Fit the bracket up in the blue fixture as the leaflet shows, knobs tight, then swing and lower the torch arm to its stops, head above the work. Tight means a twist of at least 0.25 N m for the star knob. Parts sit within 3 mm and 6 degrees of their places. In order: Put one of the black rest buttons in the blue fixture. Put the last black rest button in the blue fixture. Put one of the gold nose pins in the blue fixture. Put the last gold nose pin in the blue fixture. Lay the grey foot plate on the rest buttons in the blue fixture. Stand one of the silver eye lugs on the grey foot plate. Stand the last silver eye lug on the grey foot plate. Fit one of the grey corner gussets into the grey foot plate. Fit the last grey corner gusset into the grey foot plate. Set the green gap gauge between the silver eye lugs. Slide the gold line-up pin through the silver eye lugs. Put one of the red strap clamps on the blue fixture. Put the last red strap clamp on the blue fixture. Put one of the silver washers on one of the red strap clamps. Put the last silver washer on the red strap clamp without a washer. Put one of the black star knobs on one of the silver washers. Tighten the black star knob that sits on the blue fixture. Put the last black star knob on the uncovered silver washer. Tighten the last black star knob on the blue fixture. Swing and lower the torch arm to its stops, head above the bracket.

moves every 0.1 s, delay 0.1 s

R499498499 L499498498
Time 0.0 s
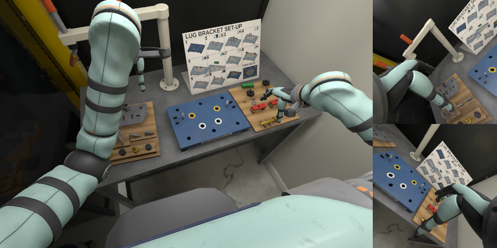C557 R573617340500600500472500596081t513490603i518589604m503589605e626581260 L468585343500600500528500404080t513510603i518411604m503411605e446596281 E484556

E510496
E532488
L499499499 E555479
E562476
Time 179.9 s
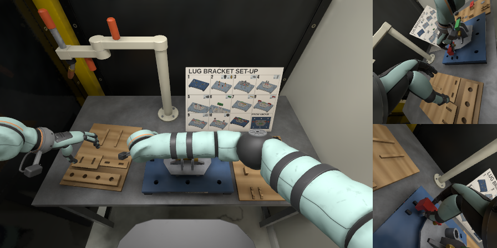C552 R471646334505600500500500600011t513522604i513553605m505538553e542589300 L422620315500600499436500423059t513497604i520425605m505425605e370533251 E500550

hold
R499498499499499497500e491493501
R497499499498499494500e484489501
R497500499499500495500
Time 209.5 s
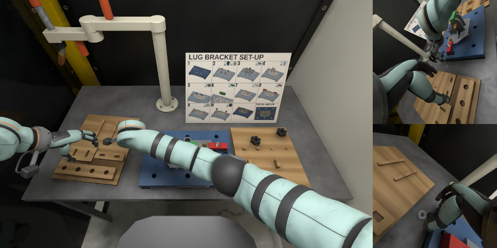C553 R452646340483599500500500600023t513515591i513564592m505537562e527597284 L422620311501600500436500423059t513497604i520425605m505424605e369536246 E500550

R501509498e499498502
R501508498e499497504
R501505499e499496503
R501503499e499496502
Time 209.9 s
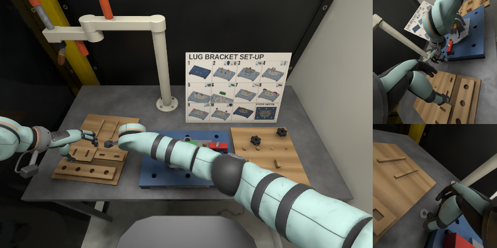C553 R452649340483599501500499600023t513515591i513564592m505537562e527596285 L422619311501600499436500423059t513497604i520425605m505424605e369536246 E500550

R501501499e499496502
R501500499e499497501
hold
hold
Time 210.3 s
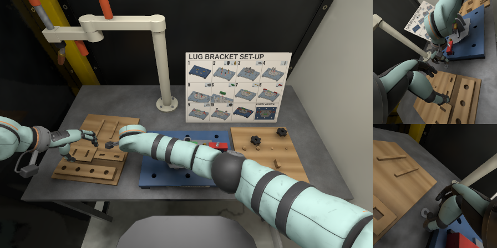C553 R452651340483599501500499600023t513515591i513564592m505537562e527595286 L422619311501600500436500423059t513497604i520425605m505424605e369536245 E500550

hold
Re501491507
Re502484514
Re501482515
Re499480514
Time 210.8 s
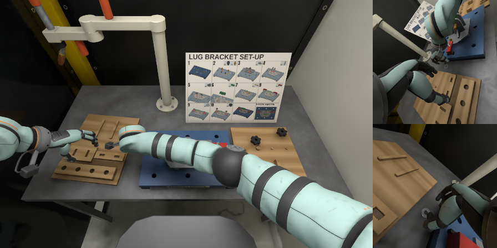C553 R451651340483599501500499600023t513515591i513564592m505537562e528592289 L422619311501600500436500423059t513497604i520425605m505424605e369536246 E500550

R502503499t500497500i500503500e496483509
R502512498e492491500
R501518498499499501500t500500499i500499500e489499493
R501518498t500502500i500498500e488504490
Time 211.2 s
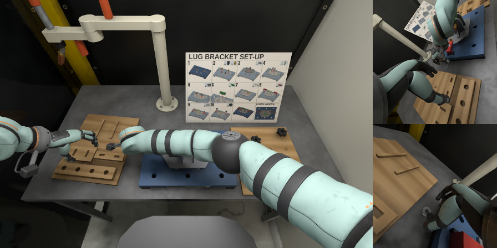C553 R452654339483599501500499600026t514513591i513566592m505537562e526586292 L422619311501600499436500423059t513497604i520425605m505424605e369536245 E500550

R501513498e490504490
R502506499t500501500e493504495
hold
hold
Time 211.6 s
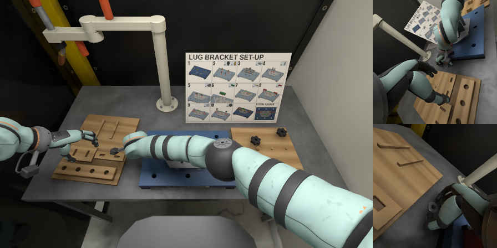C553 R452661339482598500499500600023t514515591i513564592m505537562e523587289 L422620311501600499436500423059t513497604i520425605m505424605e369536246 E500550

hold
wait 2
R501497499e500501502 L501498499
Re503505506 L501497499e501502498
Re507509510 Le501503497
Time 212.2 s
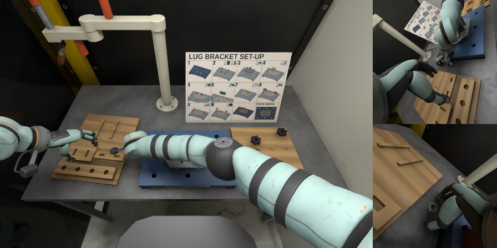C554 R452660339482598500499500600023t514515590i513564592m505537562e524587289 L422619311501600499436500423059t513497604i520425605m505424605e369536245 E500550

Re508512513 Le502503496
Re509513514 L502498499e503504495
Re507513513 Le503505495
Re505512511 Le503504496
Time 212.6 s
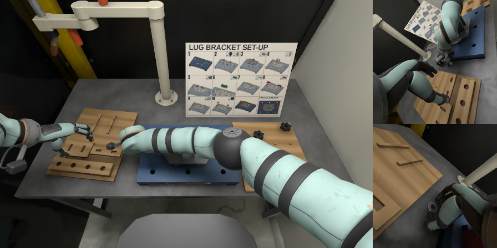C555 R452652336482598500499500600023t514515590i513564592m505537562e528584292 L422611308500600500436500423059t513497604i520425605m505424605e370529240 E500550

R501499498e504510508 L501499498e503504497
Re501507505 Le502504498
L502499499
hold
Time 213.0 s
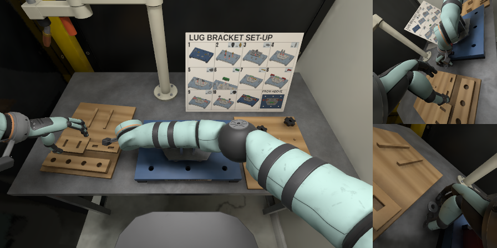C556 R452647334482598500499500600023t514515590i513564592m505537562e530583293 L422606305501600500436500423059t513497604i520425605m505424605e371525236 E500550

hold
hold
hold
R501503499500500499500
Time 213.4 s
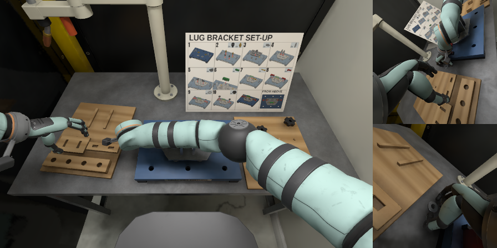C556 R452647334482598500499500600023t514515590i513564592m505537562e530583294 L422606306501600500436500423059t513497604i520425605m505424605e371525237 E500550

R501506499500501499500e493499498
hold
R501503499t500501501i500497501
Rt500503501i500496501
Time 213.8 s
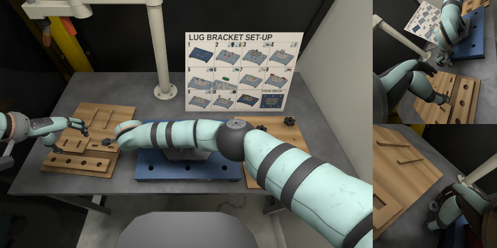C556 R451648334483599500500500600023t513516590i514564591m505537562e529582294 L422606306501600500436500423059t513497604i520425605m505424605e371525237 E500550

hold
Ri501496501
Rt501503501i501496501
Ri501496501
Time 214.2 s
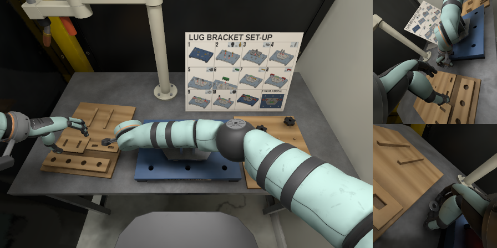C556 R451648334483599500500500600019t513517590i514560591m505537562e529582294 L422606306501600500436500423059t513497604i520425605m505424605e371525237 E500550

Rt501504501i500496501
Ri500496501
Rt500504501i500496501
R501500500t500504501i500496501
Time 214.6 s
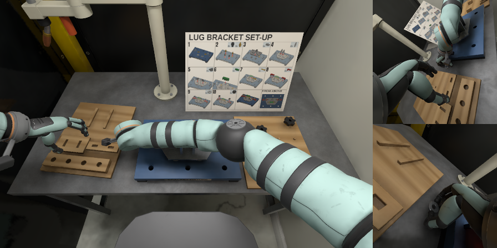C556 R451648334483599500500500600014t514519590i515555591m505537562e529582294 L422606306501600500436500423059t513497604i520425605m505424605e371525237 E500550

R501497500t500501500i499500500
R501493500t500501500i500498499m500500499
R501488499t500503498i501496497m500500497e501490506
R501485498t500505499i501495498e501486508
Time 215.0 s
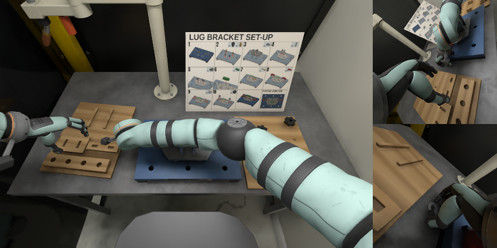C556 R452646334483599500500500600012t514521590i515553591m505537562e530582294 L422606305501600499436500423059t513497604i520425605m505424605e371525236 E500550

R502485499i501496499m500500497e501488506
R502488500t501501501i500500502m500500502
R501493499t501503501i500497502m500500503
Rt501503501
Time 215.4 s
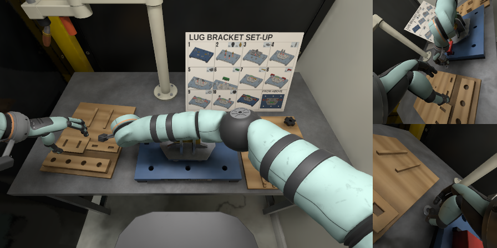C556 R452641334483599500500500600006t514525590i516550591m505537560e530577297 L422606305501600500436500423059t513497604i520425605m505424605e371525236 E500550

Rt500504500i500495500
Rt500504500i501495500
Rt500504500i501495500
Rt500504500
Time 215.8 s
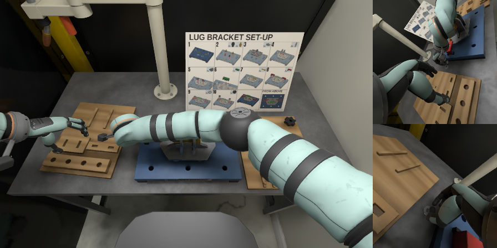C556 R452641334483599500500500600000t515529591i516545592m505537562e531577297 L422606305501600499436500423059t513497604i520425605m505424605e371525236 E500550

Rt500499500i499506500
Rt499492501i498513500
Rt499486500i498518499
Rt499486500i498516500
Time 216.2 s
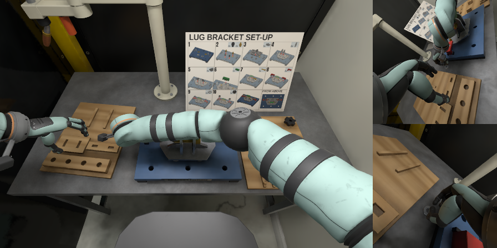C556 R452641334483599500500500600005t515527591i515551592m505537562e530577297 L422606305501600499436500423059t513497604i520425605m505424605e371525236 E500550

Rt499489500
Rt499494500
hold
hold
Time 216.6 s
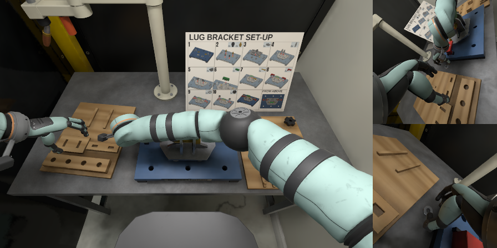C556 R452641334483599500500500600024t513514591i514564592m505537562e530577297 L422606305501600499436500423059t513497604i520425605m505424605e371525236 E500550

R501499499
R501504499
R501510498
R500511498500499501500
R501510499t500501499i500499499
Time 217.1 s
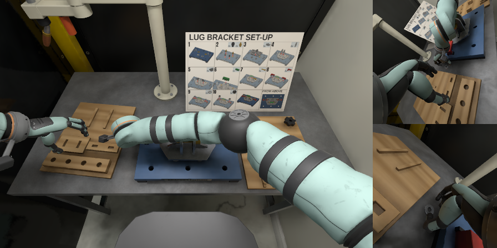C556 R451643334483599500500500600024t513514591i514564592m505537562e530578296 L422606305501600499436500423059t513497604i520425605m505424605e371525236 E500550

R501509499
R501507498t500501500
R501503498
Rt501500501i500501501
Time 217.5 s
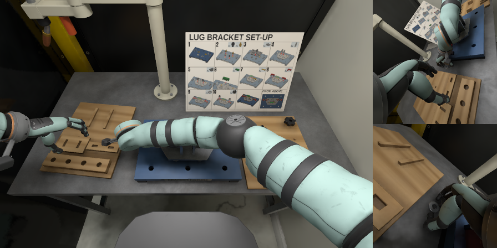C556 R451648334482598500499500600023t513515590i514563591m505537562e529580295 L422606306501600500436500423059t513497604i520425605m505424605e371525236 E500550

Rt500503501i500496501
hold
Rt500504501
Ri500496501
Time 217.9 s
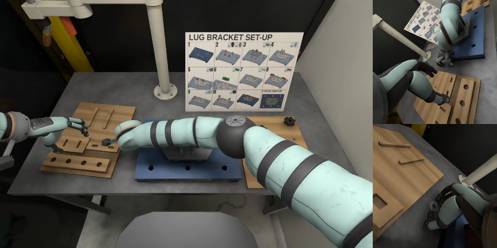C556 R451648334482598500499500600020t514516590i514561591m505537562e529580295 L422606306501600500436500423059t513497604i520425605m505424605e371525237 E500550

Rt501504501i501496501
Ri501496501
Ri501495500
Rt500503500i500495500
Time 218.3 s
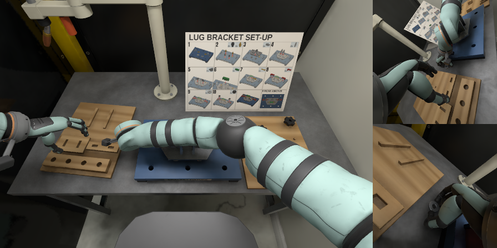C556 R451648334482598500499500600015t514519590i515557591m505537562e529580295 L422606306501600500436500423059t513497604i520425605m505424605e371525237 E500550

Rt500503500i500495500
Rt499500500i499500500
Rt500502500i500498499m500500498
Rt500503499i501497498m500500497
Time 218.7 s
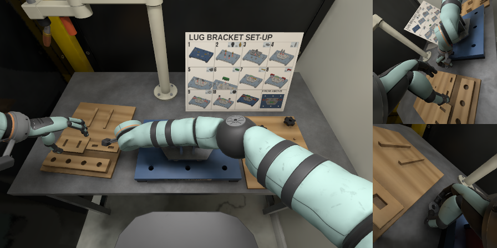C556 R451648334482598500499500600012t514521590i515554591m505537562e529580295 L422606306501600500436500423059t513497604i520425605m505424605e371525237 E500550

hold
R502500500t500503500i501495499m500500497
R501497500m500500497
R501493500
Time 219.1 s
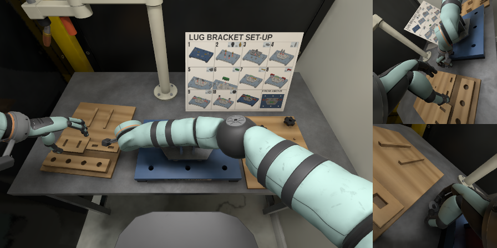C556 R451648334482598500499500600011t515522590i515555591m505537559e529581295 L422606306501600500436500423059t513497604i520425605m505424605e371525237 E500550

R501488500i500495498m500500497
R501486499t499501499i500497499
R502485498
R501486499e500492504
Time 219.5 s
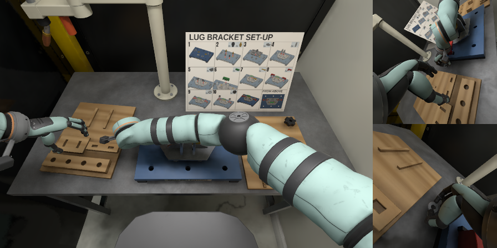C556 R451643333482598500499500600011t514522591i515554592m505537556e530579296 L422606305501600499436500423059t513497604i520425605m505424605e371525236 E500550

R501491499m500500501
R501496499
hold
hold
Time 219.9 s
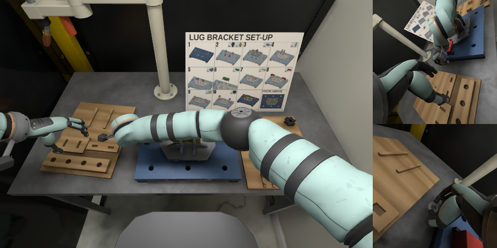C556 R451641334482598500499500600011t514522591i515554592m505537556e531577297 L422606305501600499436500423059t513497604i520425605m505424605e371525236 E500550

R501485498e501490505
R503471498499500500500e504477512
R508461497497500501500e512472515
R514455495495498502500e522474516
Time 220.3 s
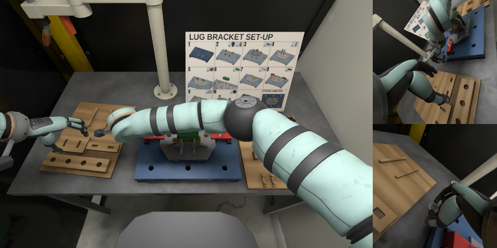C556 R452632333482598499499501600011t514522591i515554592m505537556e532572300 L422605305501600499436500423059t513497604i520425605m505424605e371525236 E500550

R524460491491496504500e536481517
R534473487487496506500t500502498i501496498m500500499e547491514
R539487486484495506500t500503498e551505507
R539498486484495506500m500500498
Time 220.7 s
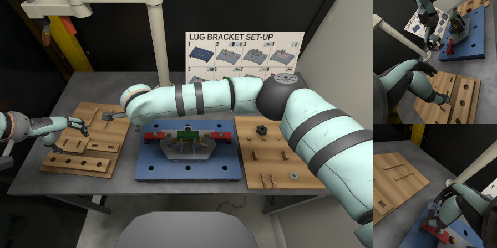C556 R463618329475595484493515599011t514522591i515554592m505537556e548564307 L422606305501600500436500423059t513497604i520425605m505424605e371525236 E500550

R529506489488496504500i501495498
R518510493492497502500m500501498
R509508496t500501499i500495498
R503504497t500500499i500497499
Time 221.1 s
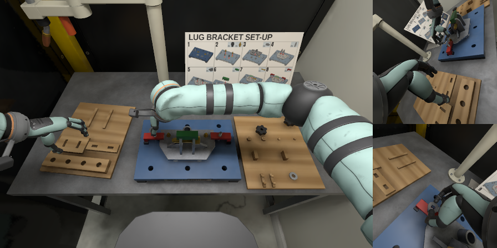C556 R473621324472590468487530595011t514522591i515554592m505537554e563568307 L422606305501600500436500423059t513497604i520425605m505424605e370525236 E500550

R501501498499500500500m500499502
hold
R502499499m500499503
hold
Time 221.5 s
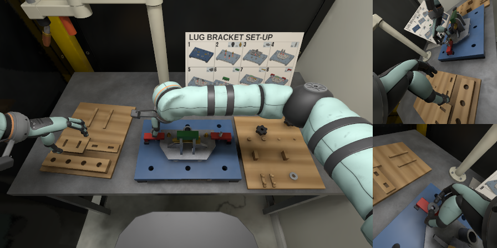C556 R474622324472590467486531594011t514522590i515554592m505537555e564569307 L422606305501600499436500423059t513497604i520425605m505424605e371525236 E500550

R501499499501500501500
R501499499506500502500
R501499498510500503500
R501498498511500504500
